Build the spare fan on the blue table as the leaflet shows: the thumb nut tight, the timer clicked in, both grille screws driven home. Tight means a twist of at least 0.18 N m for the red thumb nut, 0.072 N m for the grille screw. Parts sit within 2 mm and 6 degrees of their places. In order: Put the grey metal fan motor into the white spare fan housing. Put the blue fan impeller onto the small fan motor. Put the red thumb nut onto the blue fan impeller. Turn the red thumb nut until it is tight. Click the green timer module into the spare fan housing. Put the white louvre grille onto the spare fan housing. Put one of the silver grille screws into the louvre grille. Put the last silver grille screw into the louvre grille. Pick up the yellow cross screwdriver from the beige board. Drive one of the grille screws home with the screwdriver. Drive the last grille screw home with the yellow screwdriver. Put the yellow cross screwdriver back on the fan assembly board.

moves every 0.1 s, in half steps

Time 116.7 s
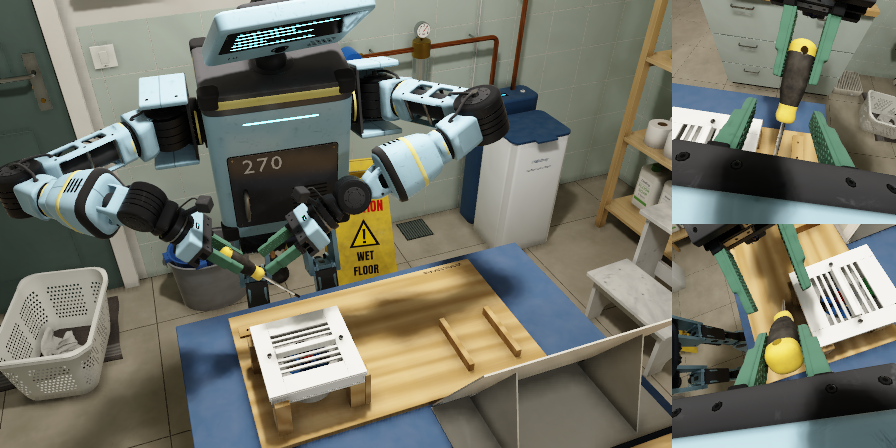C535 R451683478569571513519499402032e342652502 L462684477418548468469511595066e572629525

L543518478503498499500e454396509
L542518476503498499500e454422505
L554524474504500500511e471456504
L572534468507502499500e495490502
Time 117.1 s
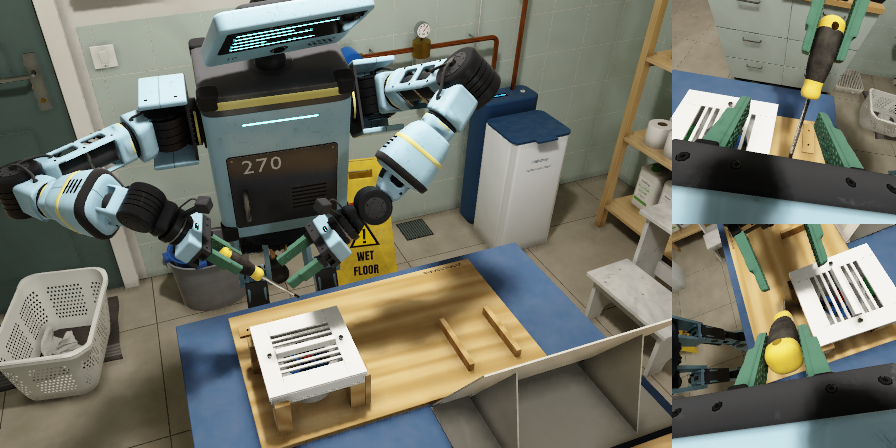C535 R451683478569571513519499402032e342653501 L471688473419549468469510595073e564613526

L582538461507502499512e509510500
L585544460507500499500e513524495
R505492498496498503500 L583538459507500499511e523534498
R516484494494496508500 L582540461507500499500e529546498
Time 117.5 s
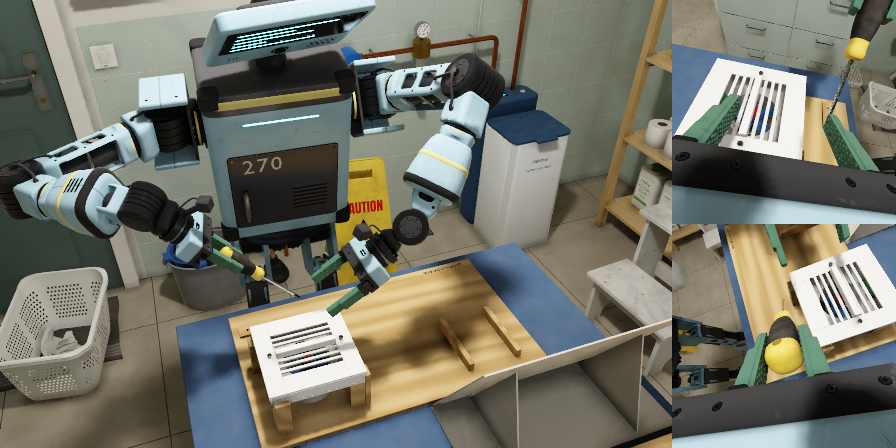C535 R452682477568572512519498402032e342652501 L491697463419551472470504595101e568617526

R536472490491492515500 L578544461507500499509e524550496
R556454484486488525500 L562540462505500498500e513546491
R567446478484484530500 L530540470e499540484
R572446478483482532500 L491540476503500499500e486538478
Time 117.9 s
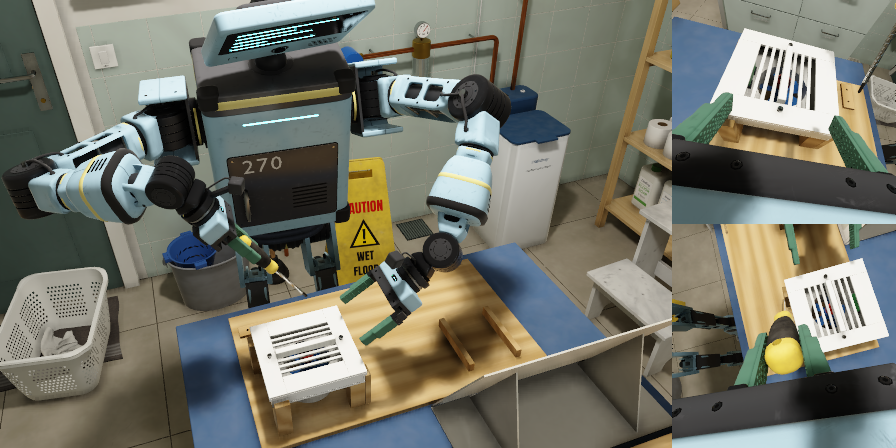C535 R462674474554584510529493405032e359644488 L504707456419553475470500596110e571627524

R574452479483480532500 L469532481e480530477
R579466477485480533500 L466532488e481528480
R582484474487480533500 L478528494e489522486
R587492474487478533500 L491518496e494514493
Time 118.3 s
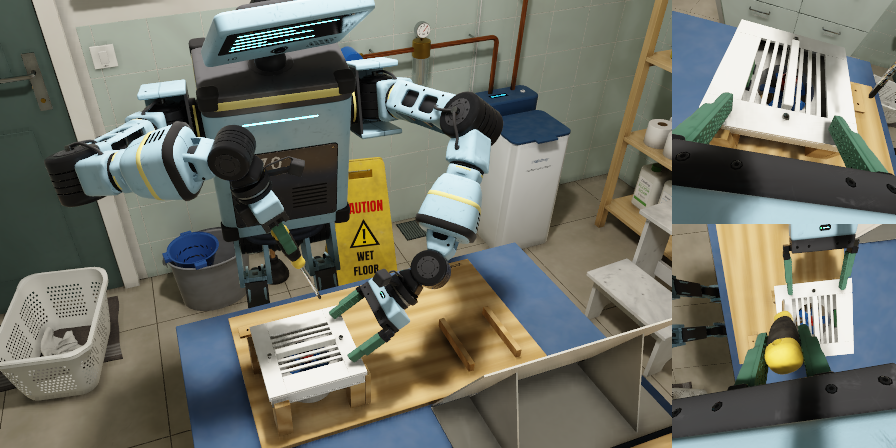C535 R479667469530595506545491411032e387632479 L497713453419553475471500596110e567633520

R590502473489478533500 L498516499e499512497
R588504472489478533500 Le500506500
R575512476491482529500
R554520483493488519500
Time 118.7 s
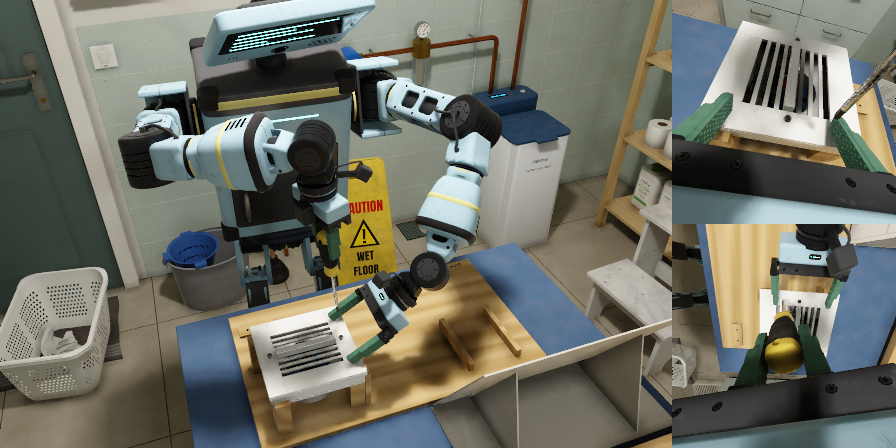C535 R497667464505600501560498420032e420626482 L497713452419552475470500596110e567634519

R530520488498492510500
R509512491498496504500
hold
hold
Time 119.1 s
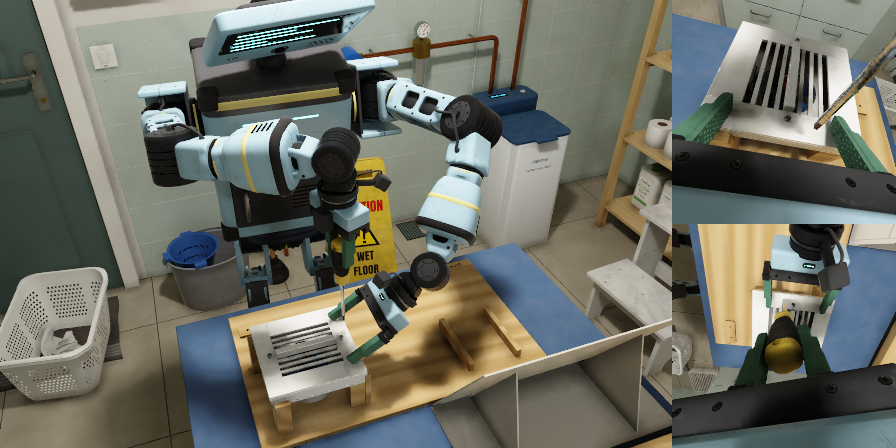C535 R501670462500600499563500422032e427627484 L497713452418552475470500596110e567635519

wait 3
R501498498
hold
hold
R501500498
hold
R501500498500498500500
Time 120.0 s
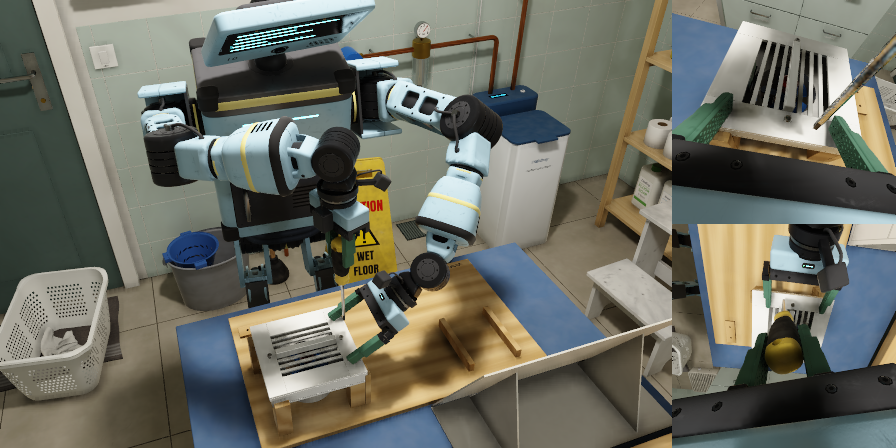C535 R501670462500600499563500422032e427627484 L497713452418552475470500596110e567635519

R501500498500486500500
R502502496500470500500
R501502494500444500500
R501502494500418500500
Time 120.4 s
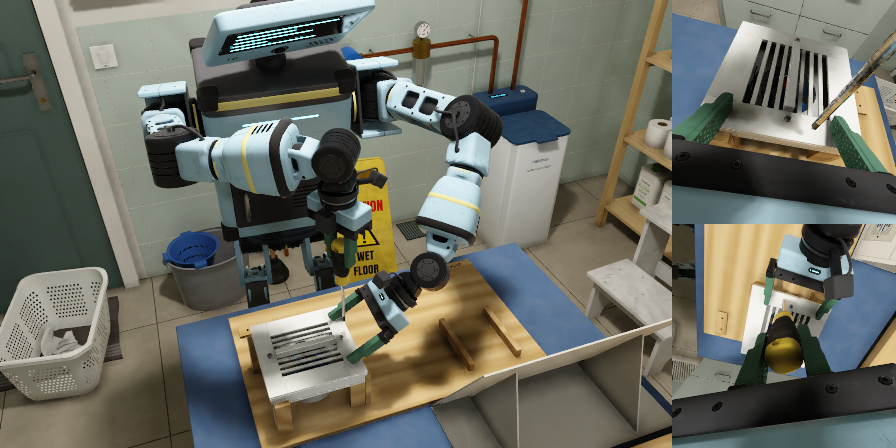C535 R501670462500600500580500439032e427628483 L497713452418552475470500596110e567635519

R501504494500406500500
R501504494500404500500
R501504494500402500500
R501504494500402500500
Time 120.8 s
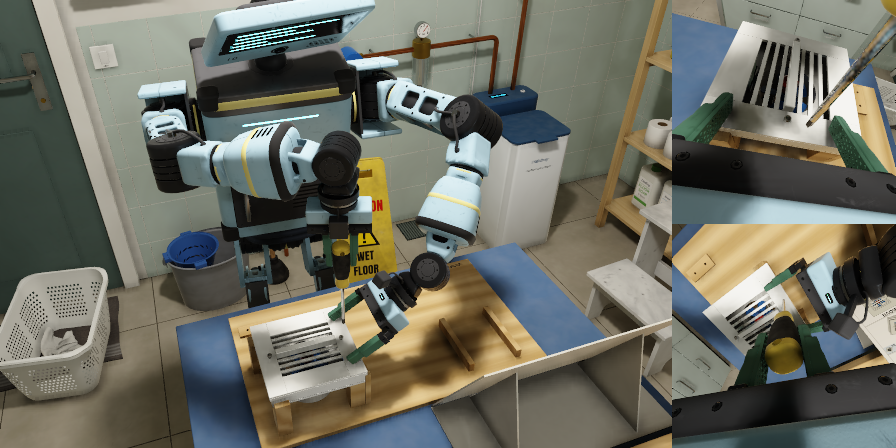C535 R501671461500600500600500508032e428630483 L497713452418552475470500596110e567635519

R501504494501404498500
R500504491501408498500
R499504493500428500500
R502502496500450500500
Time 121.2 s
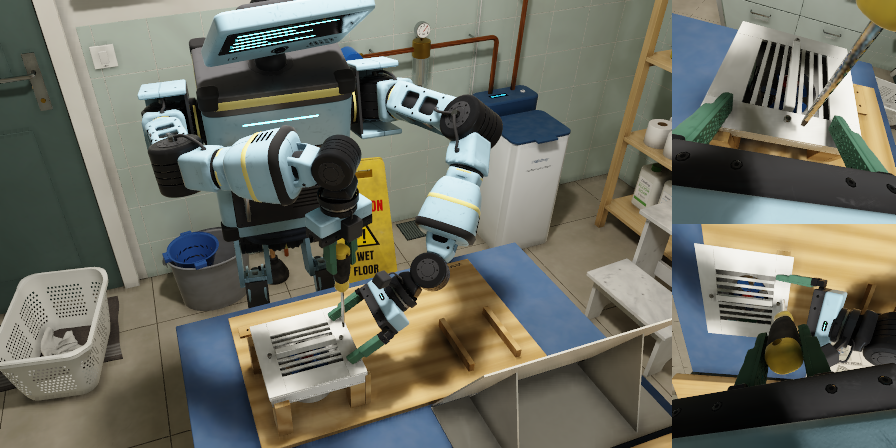C535 R501672459500600500574500567032e429632483 L497713452418552475470500596110e567635519

R501500498500474500500
hold
hold
hold
hold
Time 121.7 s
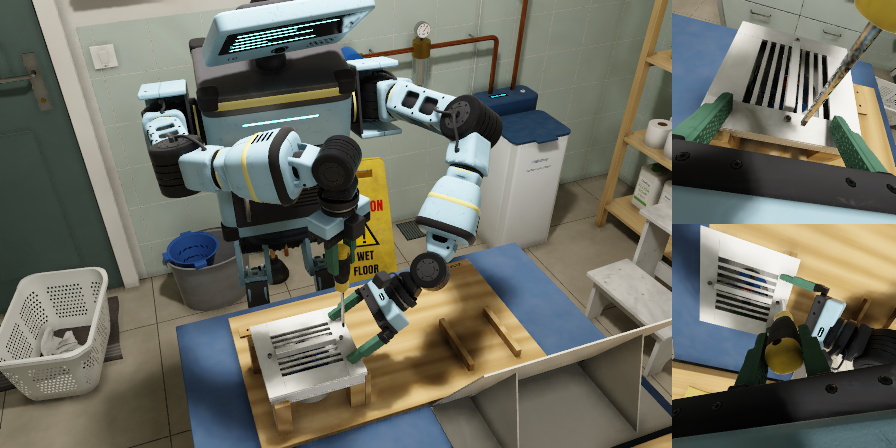C535 R501672459500600500566500575032e429632483 L497713452418552475470500596110e567635519

R499504488
R496506480498500499500
R495508478
R495510482
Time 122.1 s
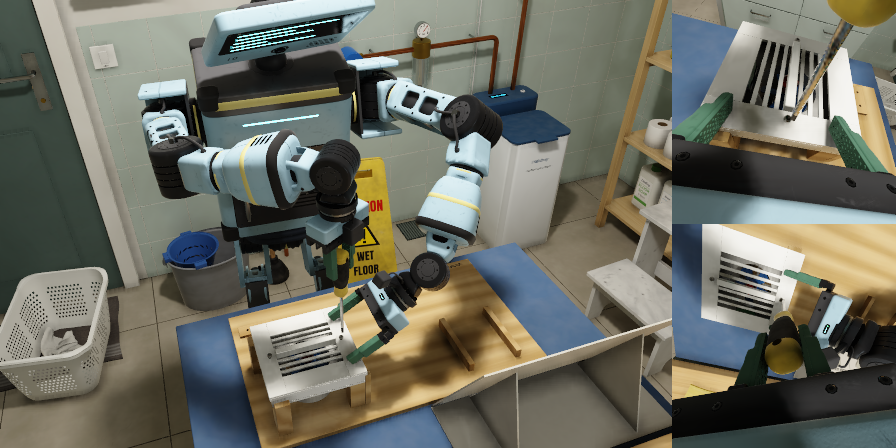C535 R501673456500600499566500575032e429633483 L497713452418552475470500596110e567635519

R498514490
R502514496
hold
R502508496
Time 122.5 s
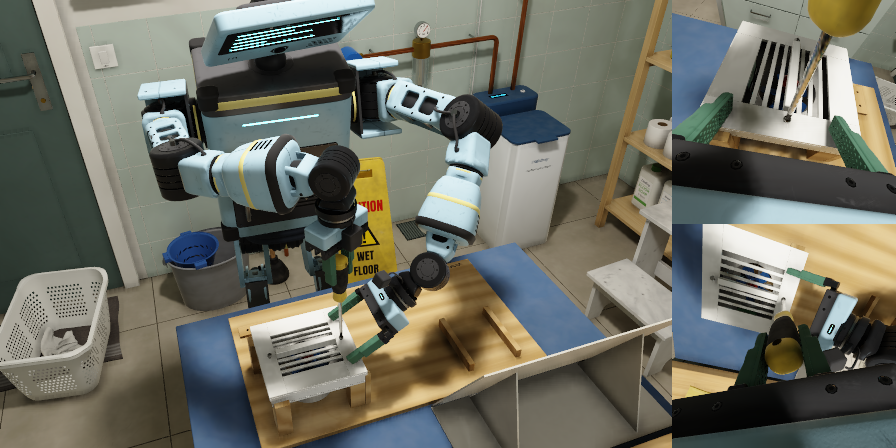C535 R500674456500600500566500575032e429633483 L497713452419552475470500596110e567635519

hold
hold
R502508496500548500500
R503508495500596500500
R501508494500614500500
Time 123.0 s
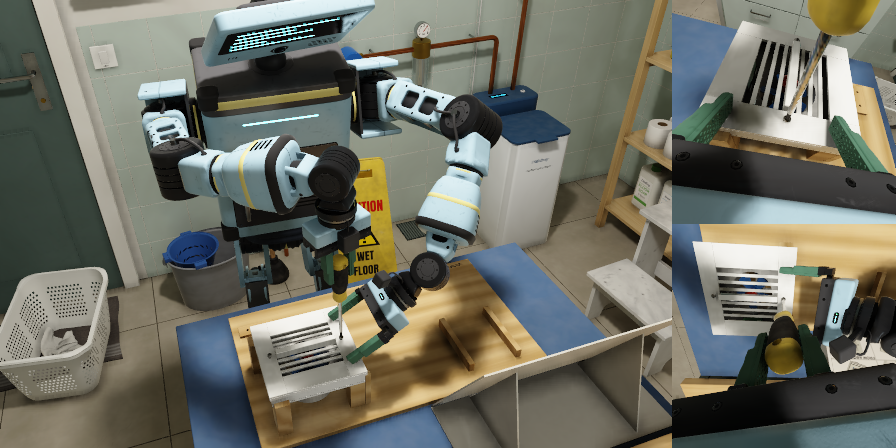C535 R500674455500600500588500548032e429633483 L497713452418552475470500596110e567635519

R500508496500616500500
R500508496500616500500e492492498
R500508496500618500500e493490501
R499506497500616500500
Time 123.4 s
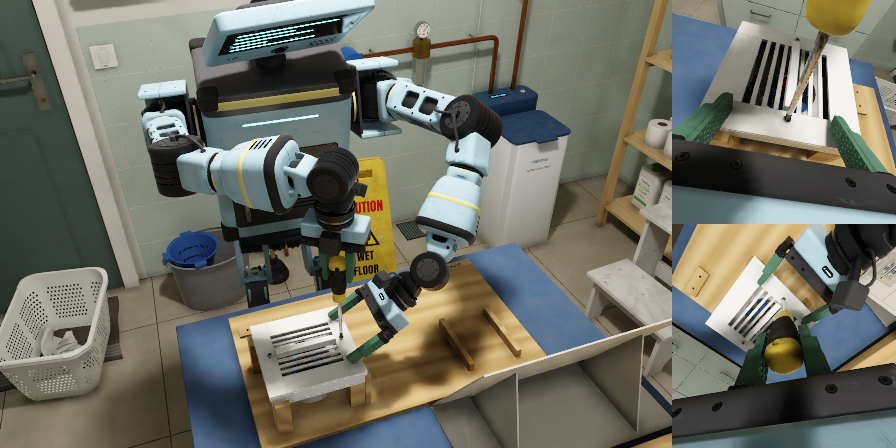C535 R500675455500600501593500464032e428632483 L497713452418552475470500596110e567635519

R499506497499616502500
R499506497499614502500
R498506499499614502500
R498506499499616502500
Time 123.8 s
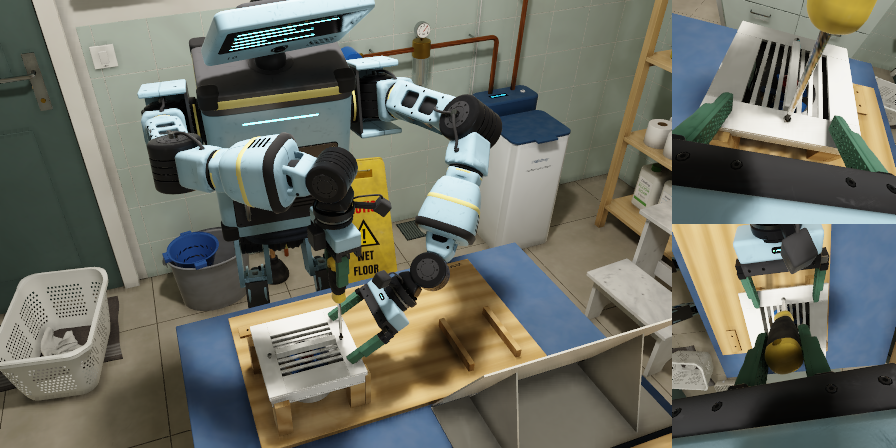C535 R499675455500600500533500406032e428630483 L497713452418552475470500596110e567635519

R500506500499616502500
R500506500499614502500
R500504500500616500500
R502504501500618500500
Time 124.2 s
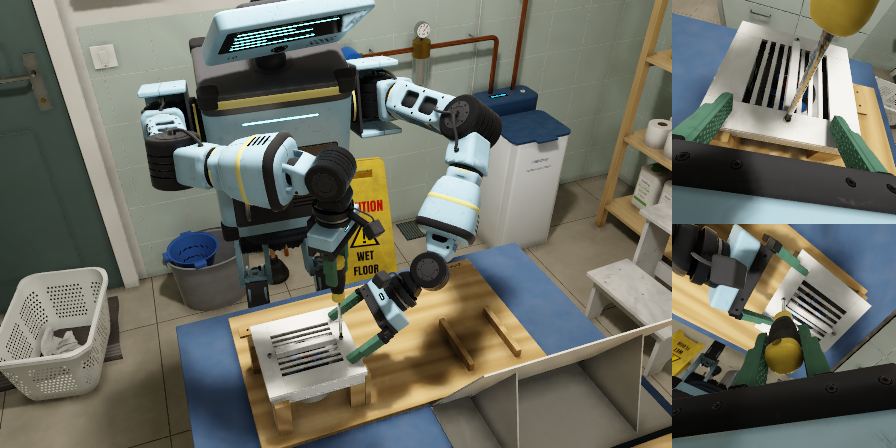C535 R499675456500600500449500414032e427629483 L497713452418552475470500596110e567635519

R502504501502616501500
R504504500502616501500e503486504
R504504500502614501500
R506504501500614500500
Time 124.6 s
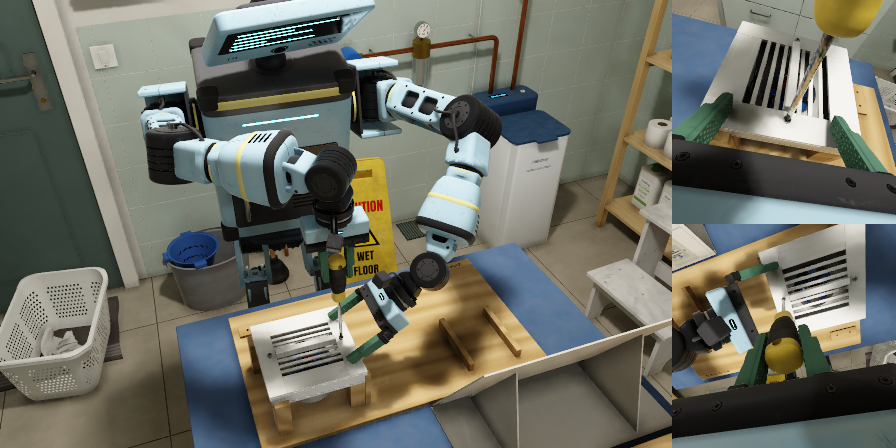C535 R499675456500600500401500484032e427626484 L497713452418552475470500596110e567635519

R506504501500614500500
R506504501500616500500
R505504498501614498500
R505504498501614498500
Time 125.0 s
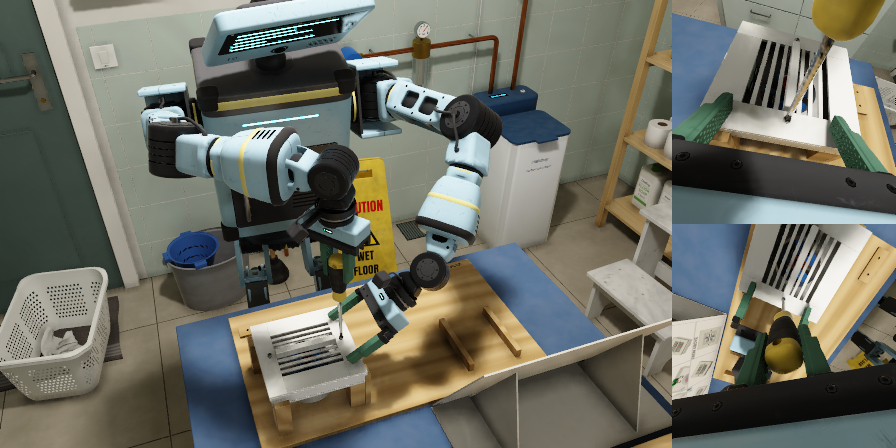C535 R500675456499600499423500564032e428624485 L497713452419552475470500596110e567635519

R506504496501614498500
R508504497501614498500
R506502496501608498500e503484508
R505494498501568498500
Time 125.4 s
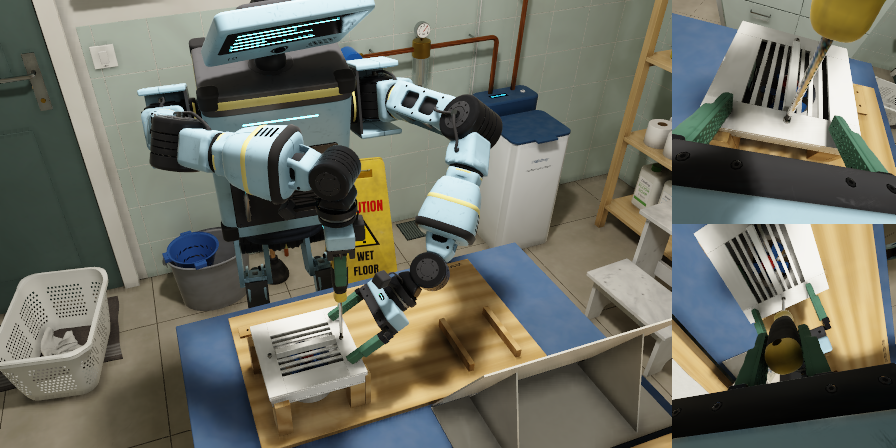C535 R500675456499600500497500600032e429621486 L497713452419552475470500596110e567635519

R505488498501516498500
R503488499499454497500
R498496499498406499500
R497502501500386500500
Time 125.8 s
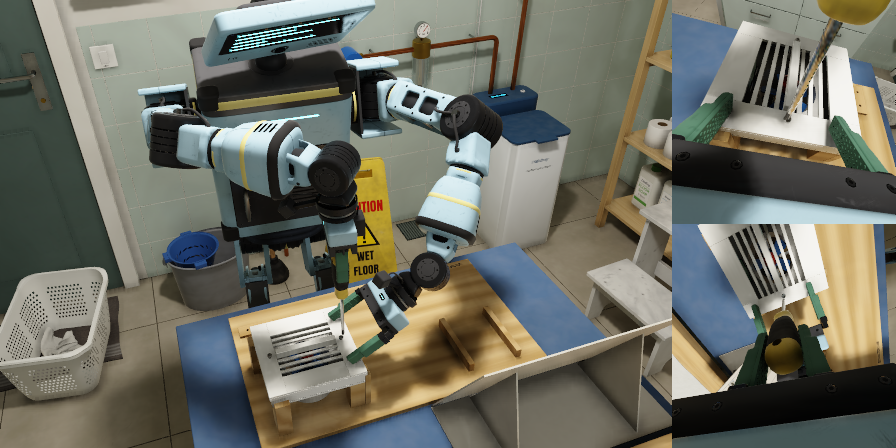C535 R501673456500600499483501598032e429621486 L497713452418552475470500596110e567634519

R497502501500384500500
R496500498498382499500
R496502498498382499500
R497502496500382500500
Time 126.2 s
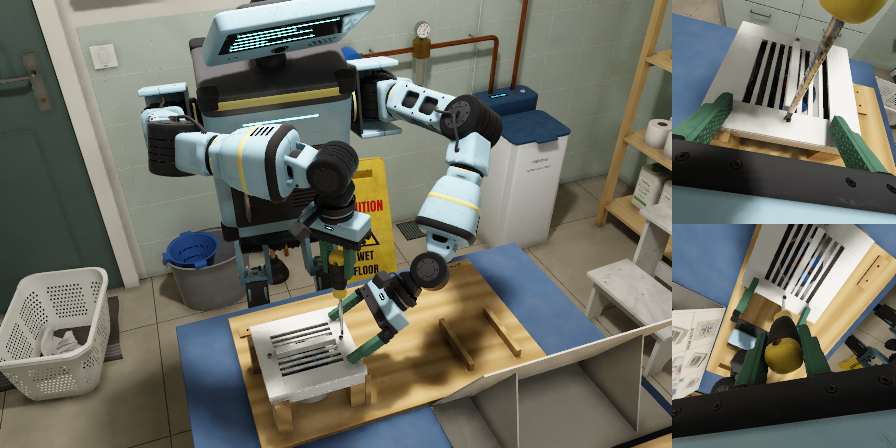C535 R500673456500600500408501538032e427624485 L497713452419552475470500596110e567634519

R497502496500384500500
R499502497498382499500
R499502497498382499500
R499500497500384500500
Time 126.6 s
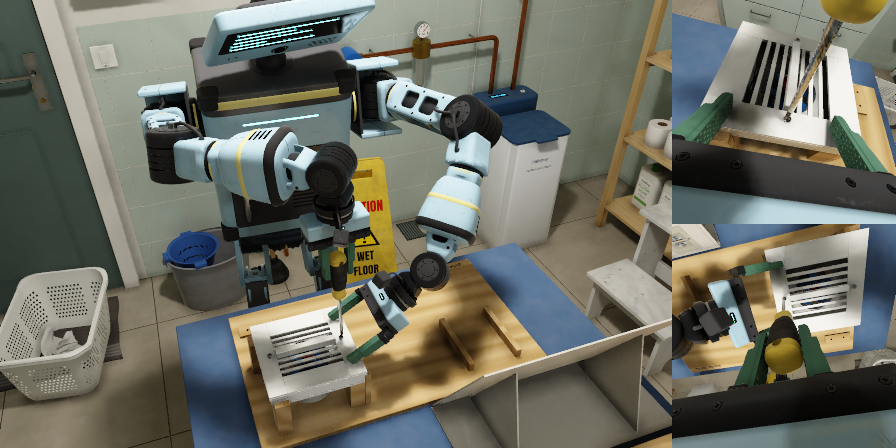C535 R499673456500600499412500453032e427627484 L497713452419552475470500596110e567634519

R500502496500382500500
R500502496499386497500
R500502496499388497500
R500500496500388500500
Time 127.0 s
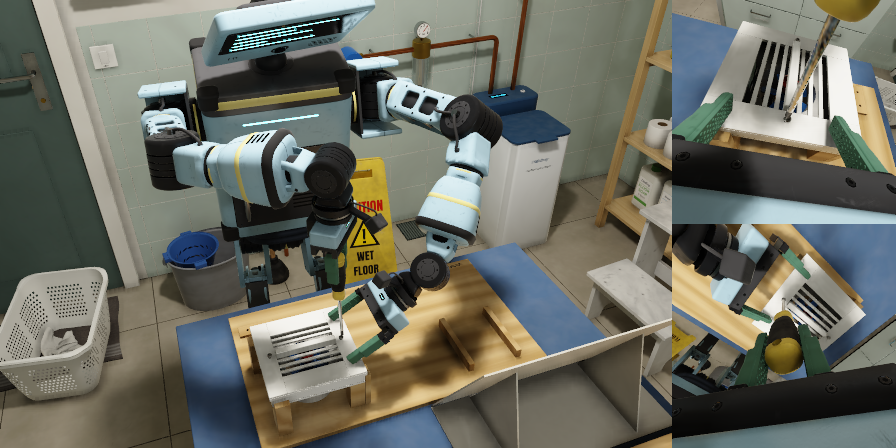C535 R499673455501600500479500402032e427629483 L497713452419552475470500596110e567634519

R502502496500388500500
R504502497498388499500
R502502496498388499500
R502500496500384500500
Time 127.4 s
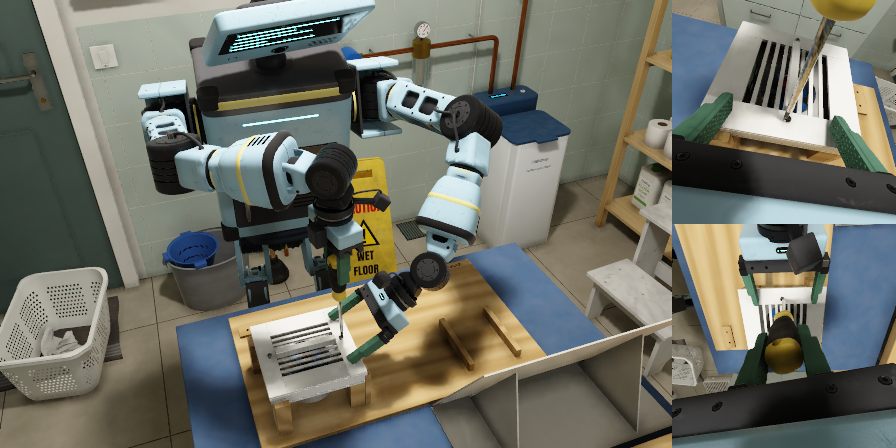C535 R500673455500600499559499419032e428631483 L497713452418552475470500596110e567635519

R503502499500384500500
R504506500498388499500
R503512499498400499500
R501514498500466500500
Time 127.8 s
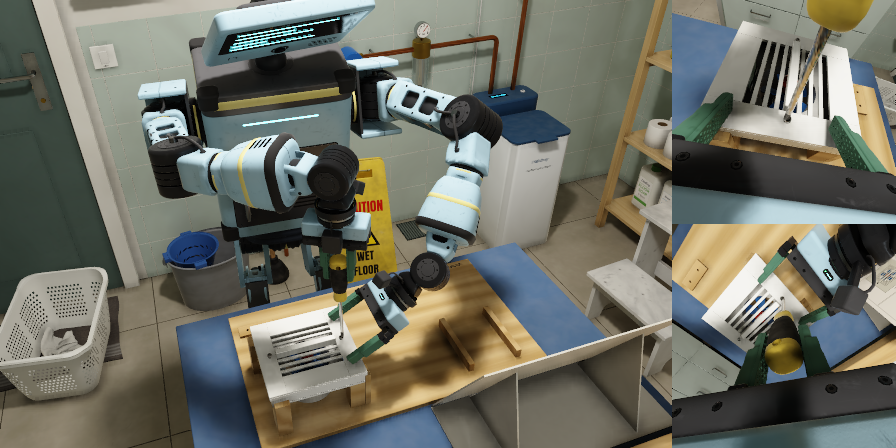C535 R500674455500600499598500481032e428632483 L497713452418552475470500596110e567635519

R499512497502552501500
R497512496502602501500
R498512499502618501500e494494499
R498512499502620501500e496492500
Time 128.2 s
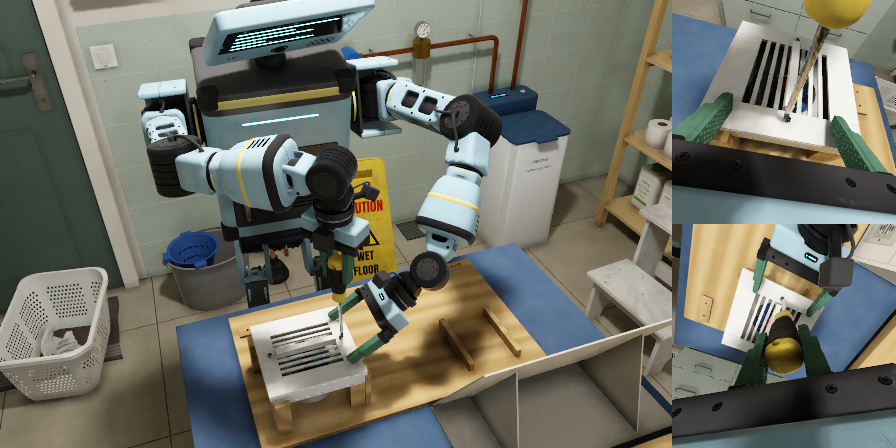C535 R500674455501600499577499436032e428631483 L497713452419552475470500596110e567635519

R500512500502618501500e496496498
R500512500502618501500e496498498
R502512501502618501500e496498500
R502512501503618499500e496496500
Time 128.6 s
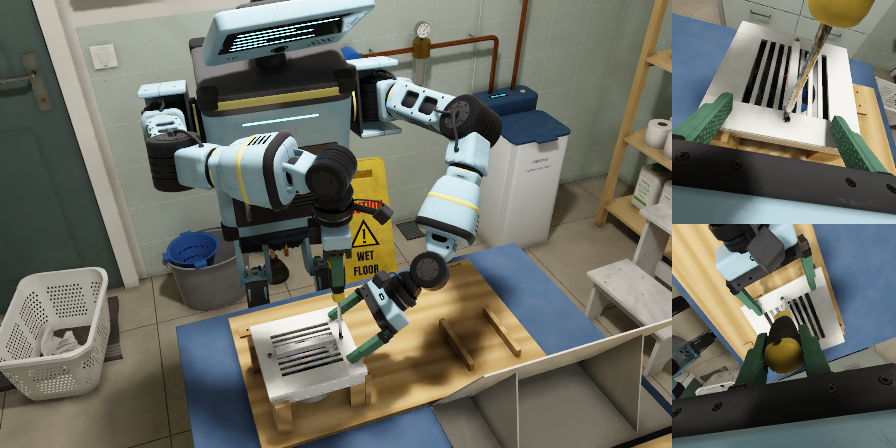C535 R499674455500600499500499400032e427629483 L497713452418552475470500596110e567635519

R502512501503618499500
R504512502503618499500
R504512502501618498500
R505512503501618498500
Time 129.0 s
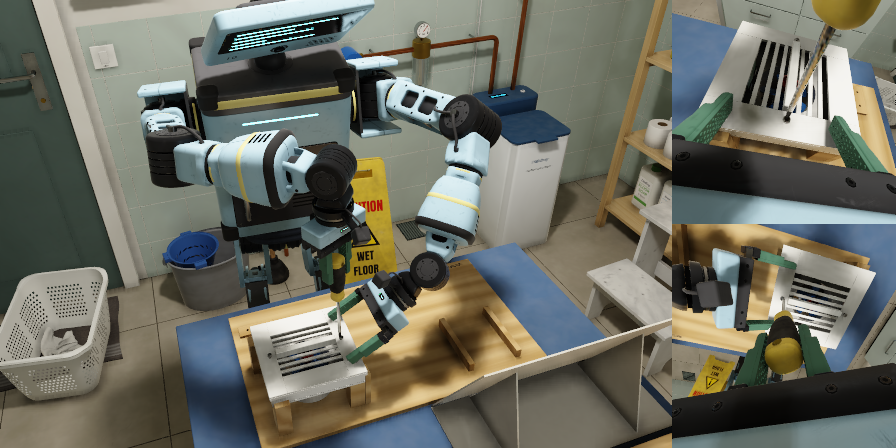C535 R499674456499600499431499428032e427628484 L497713452419552475470500596110e567635519

R506512501501620498500
R507512499501618498500
R507512499501618498500
R508512497501618498500
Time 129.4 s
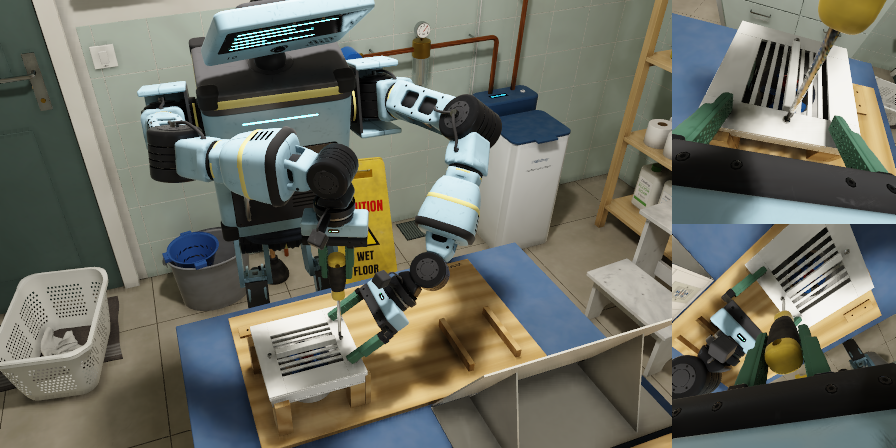C535 R499674456499600500402499518032e428626484 L497713452419552475470500596110e567635519

R508512497501618498500
R507512494501618498500e500488504
R507510494501618498500
R507510494499620497500
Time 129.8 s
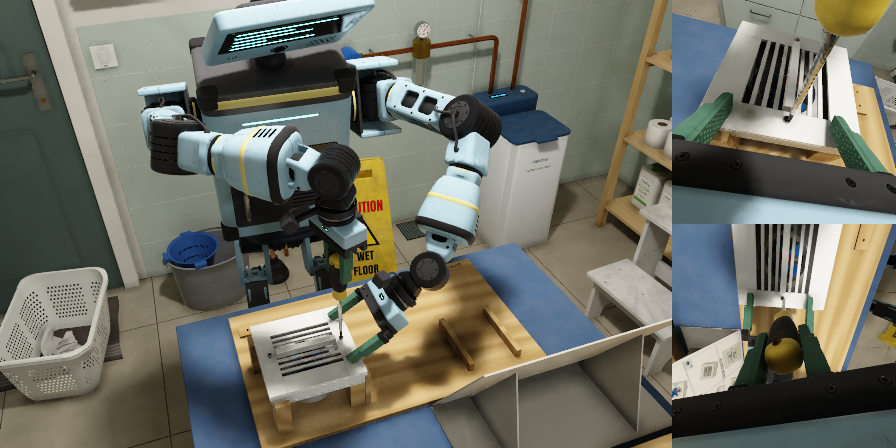C535 R500675456499600501450499587032e429623486 L497713452419552475470500596110e567635519

R506510496498618499500
R504510495500584500500
R503510495500538500500
R502510496
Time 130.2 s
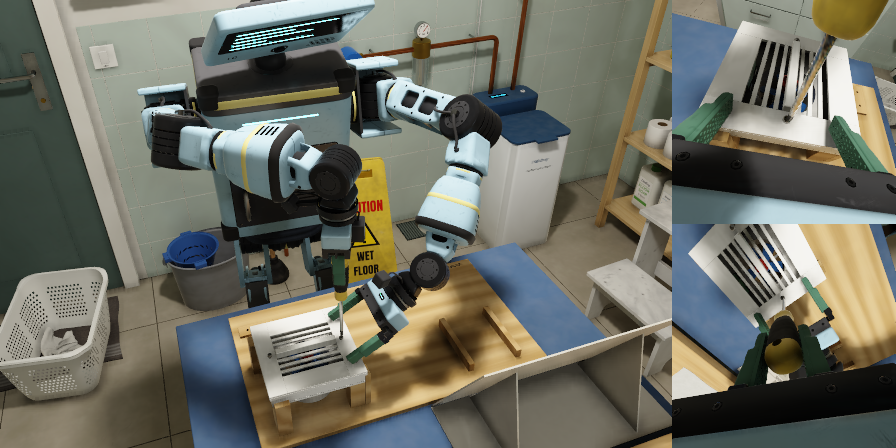C535 R501675456499600500507500600032e430622486 L497713452419552475470500596110e567635519

hold
hold
R499504497
R497496496499500497500
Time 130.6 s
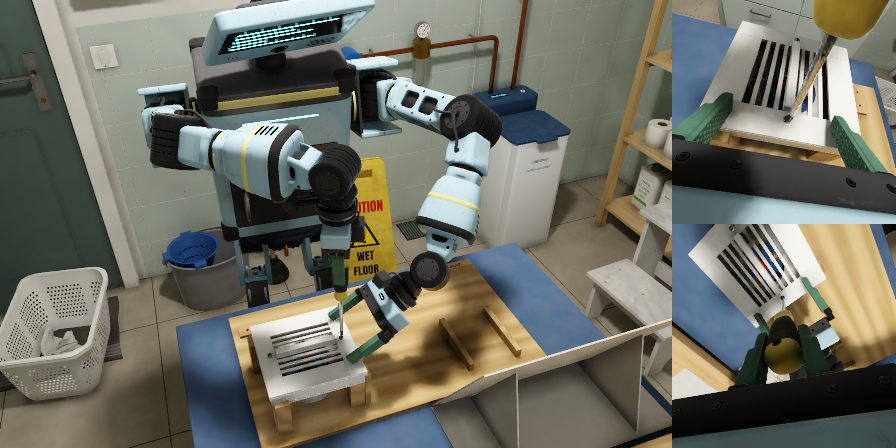C535 R500675456500600500507500600032e429621486 L497713452418552475470500596110e567635519

R496492498499466497500
R496494500500418500500
R497502501499390502500
R498502499498384499500
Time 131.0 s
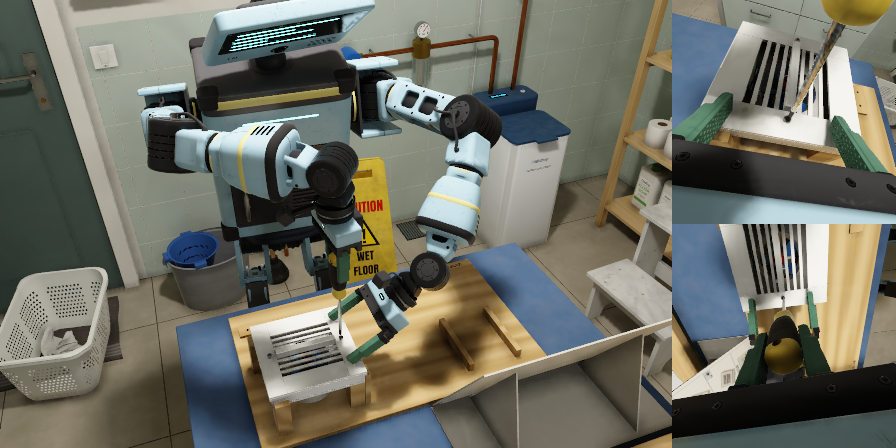C535 R500674456500600500448500585032e428622485 L497713452419552475470500596110e567634519

R498502499498382499500
R496502498500382500500
R498502499500382500500
R497502496498382499500
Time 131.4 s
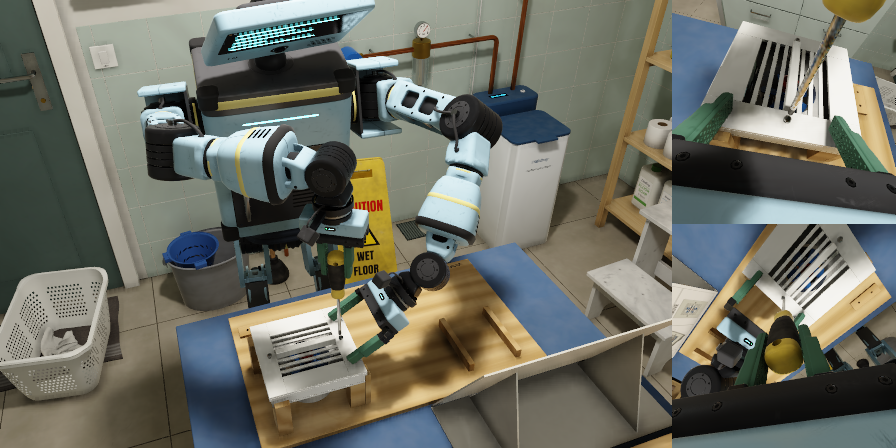C535 R499673456500600500401500513032e427625484 L497713452419552475470500596110e567634519

R497504496498382499500
R499502497500382500500
R499502497500382500500
R500502496498384499500
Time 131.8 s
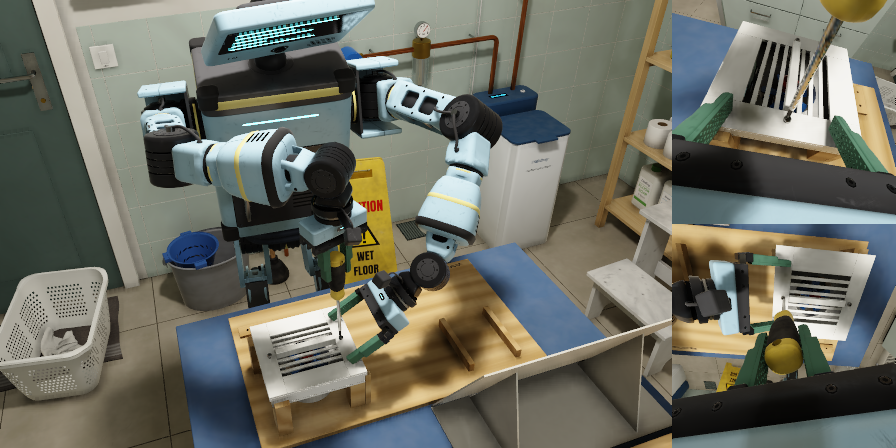C535 R499674456500600500427500431032e426628483 L497713452419552475470500596110e567634519

R498502495498384499500
R500502496500386500500
R502502496500388500500
R504502497501388498500
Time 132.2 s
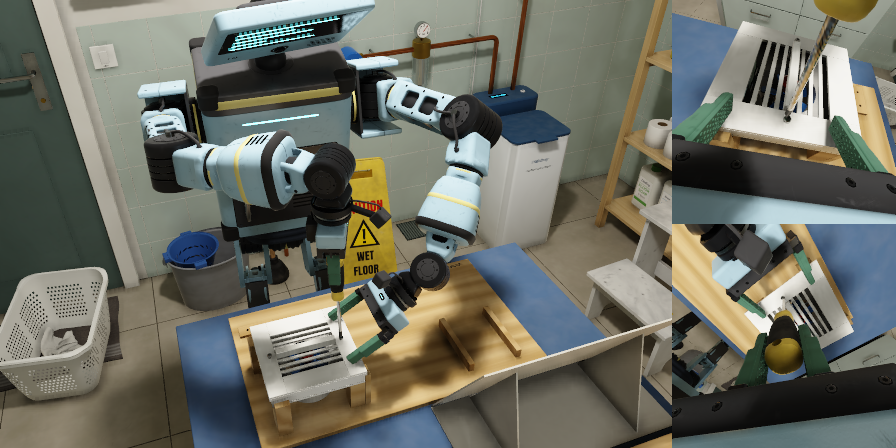C535 R499674455500600499494500400032e427630483 L497713452419552475470500596110e567634519

R502502496500388500500
R502502496498388499500
R504500497498386499500
R501502498500386500500
